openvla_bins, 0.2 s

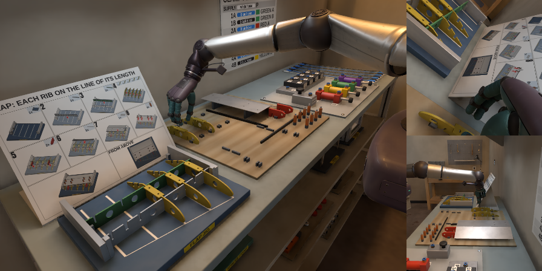R -66 -55 897, -1 87 50, -70 35 -62, 24, tips 15 27 124, 24 66 126, 7 66 125, -10 40 66, -21 39 59. Base. Camera 444, -7 -89 -46

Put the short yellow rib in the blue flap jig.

123 132 136 128 128 128 65 128 128 128 128 128 128 128 128 128 128 128 128 128 128 128 128 128 128
